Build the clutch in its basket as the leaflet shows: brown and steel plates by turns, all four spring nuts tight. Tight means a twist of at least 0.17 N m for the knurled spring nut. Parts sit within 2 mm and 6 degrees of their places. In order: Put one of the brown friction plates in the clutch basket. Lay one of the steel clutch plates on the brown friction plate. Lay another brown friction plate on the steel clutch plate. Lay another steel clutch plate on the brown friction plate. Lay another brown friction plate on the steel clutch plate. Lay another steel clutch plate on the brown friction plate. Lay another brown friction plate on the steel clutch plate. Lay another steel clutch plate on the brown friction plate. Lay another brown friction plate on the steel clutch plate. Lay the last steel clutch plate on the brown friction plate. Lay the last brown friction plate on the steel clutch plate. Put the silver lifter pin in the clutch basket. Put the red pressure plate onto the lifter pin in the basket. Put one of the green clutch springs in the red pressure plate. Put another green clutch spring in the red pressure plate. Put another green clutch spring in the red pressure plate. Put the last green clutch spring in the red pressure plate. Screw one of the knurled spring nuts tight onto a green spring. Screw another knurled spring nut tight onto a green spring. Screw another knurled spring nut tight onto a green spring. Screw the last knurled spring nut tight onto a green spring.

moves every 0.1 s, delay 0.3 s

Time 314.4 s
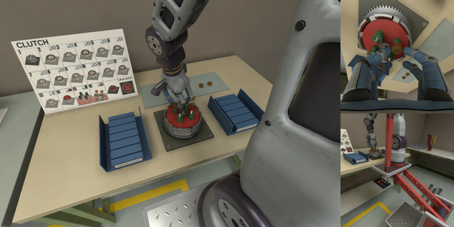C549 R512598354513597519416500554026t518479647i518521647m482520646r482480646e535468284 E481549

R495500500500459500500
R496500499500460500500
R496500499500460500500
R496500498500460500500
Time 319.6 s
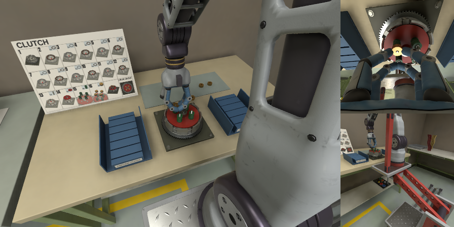C549 R511599347505597478598500521017t517484646i518517646m482505641r482495641e532472298 E481549

Ri498452465
Ri498452465
R500500500500501500500i498452465
Ri498452465
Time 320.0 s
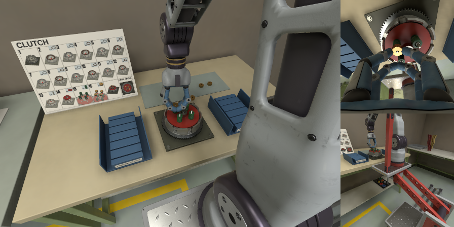C549 R511599347503597477599500513017t517484646i518517646m482505641r482495641e532472298 E481549

Rt501526487i498463479m500475484r500525484
Rt500508497i499488496m500492496r500508496
Rt500499500i500500501m500500501r500500501
Ri500501500m500501500r500499500
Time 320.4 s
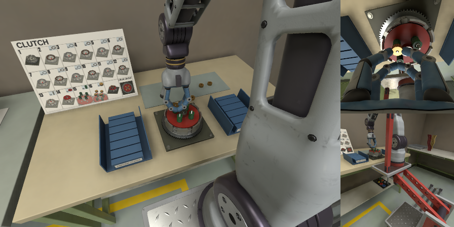C549 R511599347504597478599500517020t517483646i518519647m482506643r482494643e532472298 E481549

hold
Rt500500499i500500499m500500499r500500499
Rt500497499i500502499m500502499r500498499
Rt501494500i500504500m500509502r500491502
Rt501494500i500505499m500512503r500488503
Rt501497501i500502500m500512504r500488504
R500499500m500508502r500492502
R501493501500498500500t500501500m500505501r500495501
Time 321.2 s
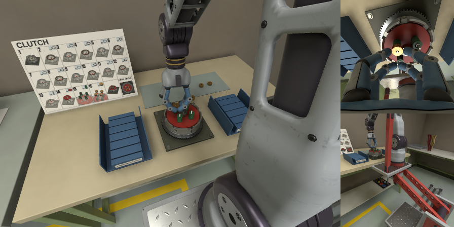C549 R511599347504597478599500517028t518478646i518522646m482511643r482489643e532472298 E481549

R502488504500493500500t500499500i500501500m500505501r500495501
R506487512500482500500
R511491520500469500500
R515495528500458500500
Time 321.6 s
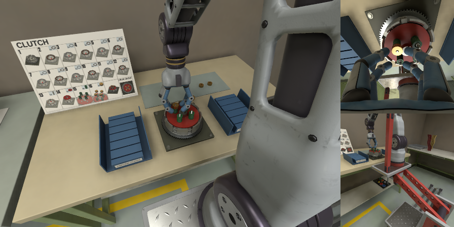C549 R511598347504597478598500519031t518477646i518523646m482521646r482479646e533471297 E481549

R518499531500450500500
R519500532500447500500
R519500532501447500500
R519505532501449500500
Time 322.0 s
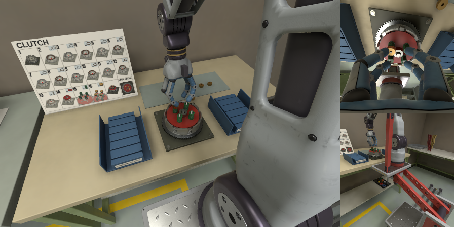C549 R515594354512597481585500553033t518475646i518525646m482524647r482476647e533472299 E481549

R519512532501451500500
R520521532500455499500
R521528532500458499500
R521533532500460500500
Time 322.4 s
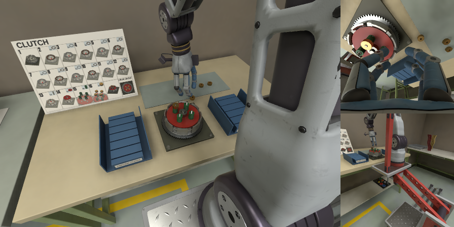C549 R523595368521598494528500596033t518475646i518525646m482525647r482476647e533473303 E481549

R519533530501462500500
R515527525501469500500
R510519518501478500500
R505510510501488500500
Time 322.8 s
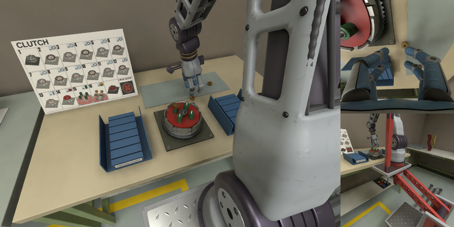C549 R532607383521598508462501592033t518475646i518525646m482525647r482476647e534479315 E481549

hold
R500501500500499500500
hold
R500500500
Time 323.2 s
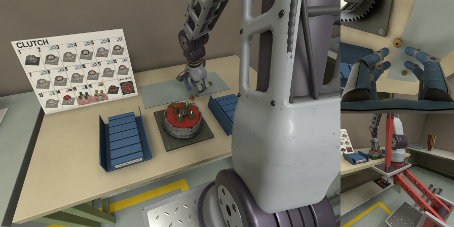C549 R535614389518597514438500579033t518475646i518525646m482525647r482476647e535481320 E481549

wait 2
R500500500500499501500
R500500498497492503500
R500499496493484505500
R500499495489476508500
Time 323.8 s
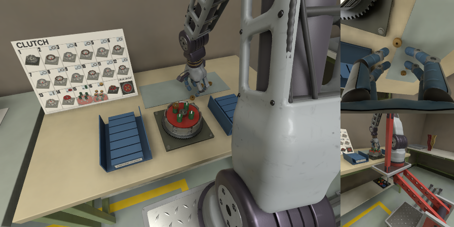C549 R535614389518597514438500579033t518475646i518525646m482525647r482476647e535481320 E481549

R500499495487471509500
R499500494484466510500
R498500493481462509500
R498500493479459507500
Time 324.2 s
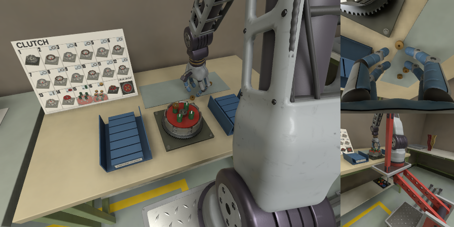C549 R535614388507600506421502561033t518475646i518525646m482525647r482476647e539482321 E481549

R497500493478459504500
R497500494480463502500
R498501495484471500500
R499500496490482499500
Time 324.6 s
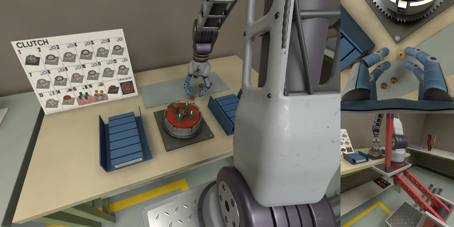C549 R534613384500598481401502512033t518475646i518525646m482525647r482476647e539487329 E481549

R499500498495491499500
hold
hold
hold
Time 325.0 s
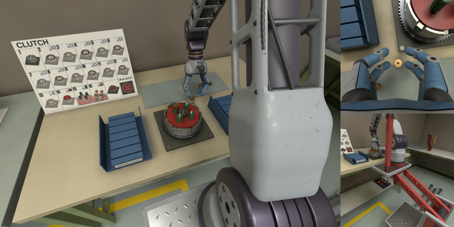C549 R534613381510593464403501476033t518475646i518525646m482525647r482476647e536492335 E481549

hold
R499500498501502499500
R499500496503504499500
R499500495504505498500
R499501496504505498500
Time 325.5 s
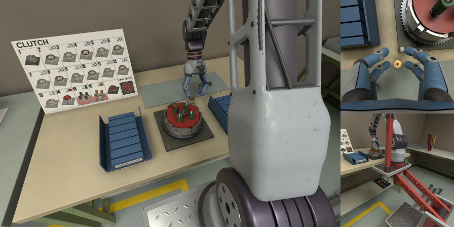C549 R534613381510593464403501476033t518475646i518525646m482525647r482476647e536492334 E481549

R499501498
R500500498
R500500499501501500500
hold
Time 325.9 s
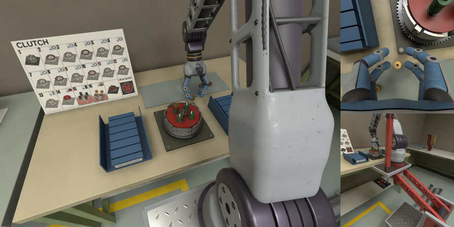C549 R533614380510594467402504482033t518475646i518525646m482525647r482476647e536490332 E481549

hold
R501504502499499504500
R503508505499498507500
R504514507498498509500
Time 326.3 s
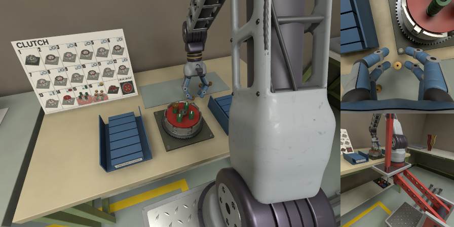C549 R533614380510594468402505483033t518475646i518525646m482525647r482476647e536490331 E481549

R502517507498498508500
R501518506499498505500
R499513505500499502500
hold
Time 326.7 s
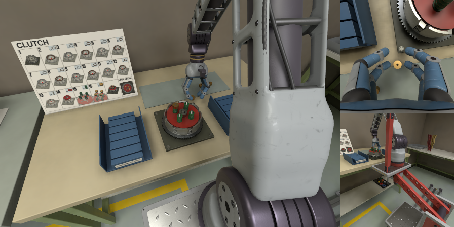C549 R534617381502594466402495481033t518475646i518525646m482525647r482476647e538492334 E481549

R499503501
hold
Rt500503500i500497500m500497500r500504500
Rt500505500i500496500m500495500r500505500
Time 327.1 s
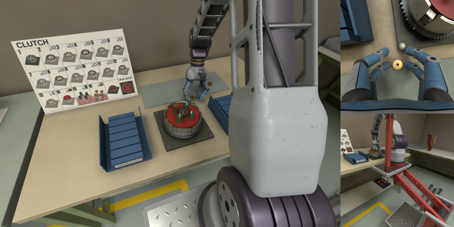C549 R534622383500594466402492479033t518475646i518525646m482525647r482476647e539496339 E481549

Ri500496500r500505500
Rt500505500i500496500m500495500r500505500
Rt500505500i500496500m500495500r500505500
Rt500505500i500496500m500495500r500505500
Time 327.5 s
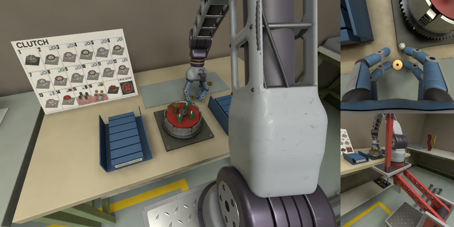C549 R533622383500594466402492479026t518479646i518521646m482521647r482480647e539496339 E481549

Rt500505500i500496500m500500499r500500499
Rt500505500i500496500m500500499r500500499
Rt500505500i500496500
Rt500505500i500496500
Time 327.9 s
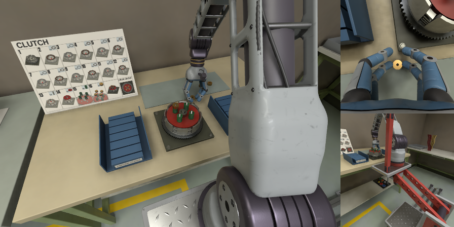C549 R533622383500594466402492479016t518485646i518517646m482519647r482481647e539496339 E481549

Rt500505500i500496500
Rt500505500i500496500
Rt500505500i500496500
Rt500503500i500496500
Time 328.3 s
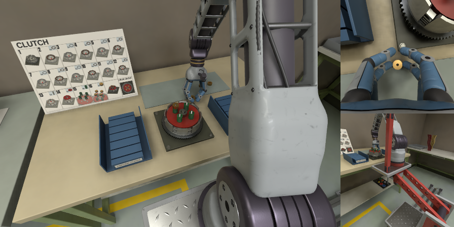C549 R533622383500594466402492479005t518491646i518513646m482520646r482481647e539496339 E481549

Ri500496500
Ri500495500
Ri500497500
Rt500505498i500494497m500493498r500507498
Rt500511495i500486493m500485495r500514495
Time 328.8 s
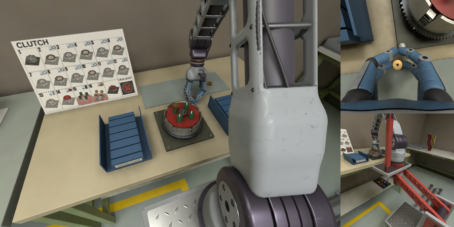C549 R533622383500594466402492479000t518495647i518509647m482520646r482481647e539496339 E481549

Rt500516492i500479488m500478491r500522491
Rt500516491i500478487m500478490r500522490
Ri500478488m500479491
hold
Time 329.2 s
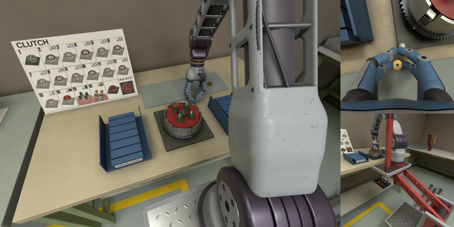C549 R533622383500594466402492479000t518497646i518507646m482517646r482483646e539496339 E481549

Rt500514492
Rr500521491
R500499500
R500494500
R500488498500498500500
